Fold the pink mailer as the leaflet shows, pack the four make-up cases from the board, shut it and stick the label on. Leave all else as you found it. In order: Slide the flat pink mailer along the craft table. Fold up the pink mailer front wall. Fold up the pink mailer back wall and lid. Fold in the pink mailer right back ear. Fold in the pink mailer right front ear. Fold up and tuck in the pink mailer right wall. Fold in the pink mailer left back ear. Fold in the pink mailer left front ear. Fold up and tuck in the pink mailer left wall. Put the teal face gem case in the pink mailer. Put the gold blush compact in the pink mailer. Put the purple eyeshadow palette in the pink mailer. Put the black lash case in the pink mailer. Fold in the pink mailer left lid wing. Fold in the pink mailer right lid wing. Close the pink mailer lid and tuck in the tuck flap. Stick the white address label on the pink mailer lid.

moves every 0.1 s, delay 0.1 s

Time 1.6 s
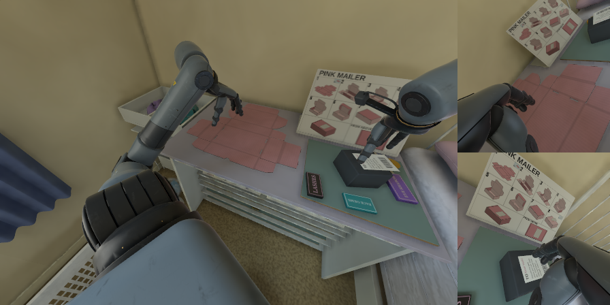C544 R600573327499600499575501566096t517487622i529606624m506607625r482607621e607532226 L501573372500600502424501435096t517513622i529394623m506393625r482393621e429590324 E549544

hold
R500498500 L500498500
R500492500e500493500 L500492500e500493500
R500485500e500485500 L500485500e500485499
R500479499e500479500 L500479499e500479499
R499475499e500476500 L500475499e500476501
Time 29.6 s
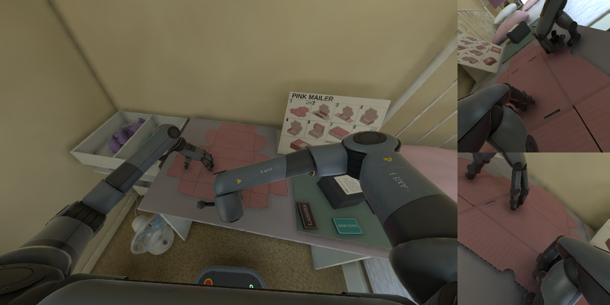C548 R504651319499600499520501598003t517520607i524534577m506544575r487540567e578563305 L466645358503600502400503504096t517513622i529394623m506393625r482393621e408599281 E503548

R501501504 Lm500507501
R501500504
hold
R500498503 Lm500506501
R500497502
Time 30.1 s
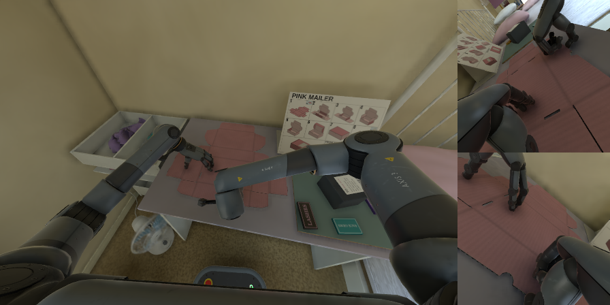C548 R504651320499600499520501598004t517519608i524534577m506544575r487540567e578563305 L466645358503600502400503504096t517513622i529394623m506394625r482393621e408599281 E503548

R500495502
R500495502 Lm500505501
R500494503
R500494502
R500494502 Lm500504502
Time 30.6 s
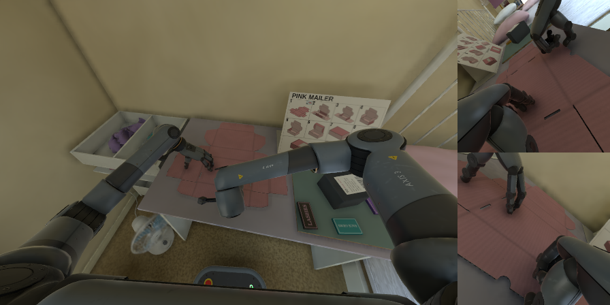C548 R504648321499600499520501598003t517520607i524534577m506544575r487540567e579561305 L466645358503600502400503504096t517513622i529394623m506394624r482393621e408599281 E503548

R500494502
R500494502
R500494503 Lm500504501
R501494503
R501494504
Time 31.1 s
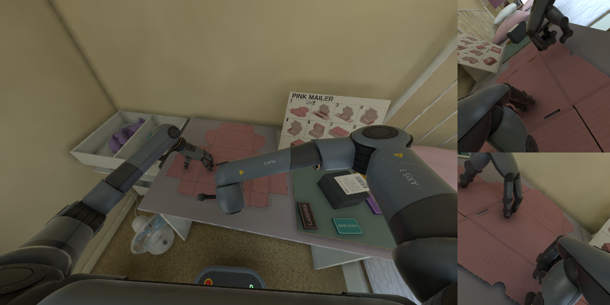C548 R504645322499600499520501598003t517520607i524534577m506544575r487540567e580559305 L466645358503600502400503504096t517513622i529394623m506394625r482393621e408599281 E503548

R500494504
R500494505 Lm500503501
R501494505
R501494506
R501494506
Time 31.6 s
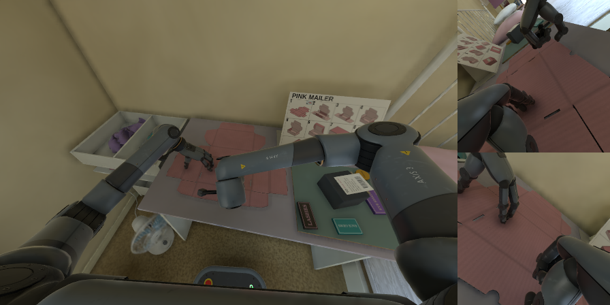C548 R505641324499600499520501598003t517520607i524534577m506544575r487540567e581557305 L466645358503600502400503504096t517513622i529394623m506393625r482393621e408599281 E503548

R501495506
R501496506 Lm500503501
hold
hold
R500500500
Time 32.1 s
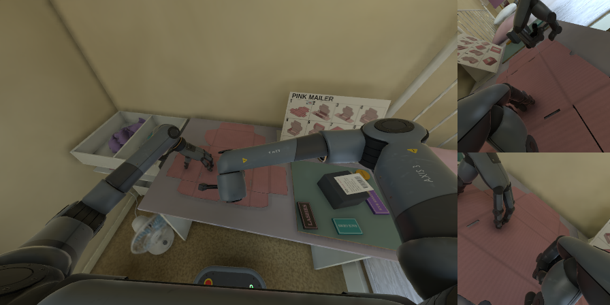C548 R505639327499600499520501598003t517520607i524534577m506544575r487540567e582555305 L466645358503600502400503504096t517513622i529394623m506393625r482393621e408599281 E503548

Lm500502501
R500501500
R496503494
R491506488
R489508484e489512502
R490509485
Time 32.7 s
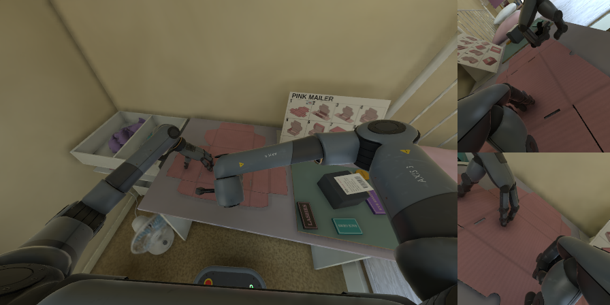C548 R503640324499600499520501598003t517520607i524534577m506544575r487540567e580557306 L466645358503600502400503504096t517513622i529394623m506393625r482393621e408599281 E503548

R492512488
R495515492
R498518497
R499519500
R500512501
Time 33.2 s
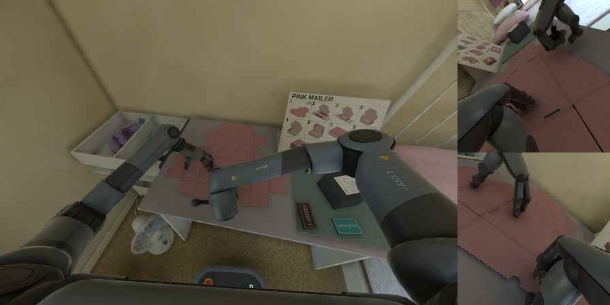C548 R500649319499600499520501598003t517520607i524534577m506544575r487540567e575563306 L466645358503600502400503504096t517513622i529394623m506393625r482393621e408599281 E503548

hold
R500500500
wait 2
L500507499
L500509499
L499510499
L499510499m500501501
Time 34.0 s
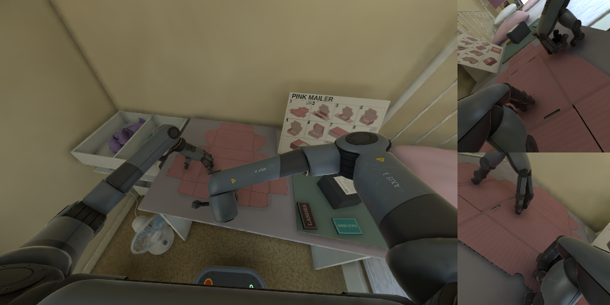C548 R500650319499600499520501598003t517520607i524534577m506544575r487540567e575565306 L466645358503600503400503504096t517513622i529394623m506393624r482393621e408599281 E503548

L499510499
L499511499
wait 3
L499512499
hold
hold
R500501502 L499512499498500503500
L499512499498500502500
hold
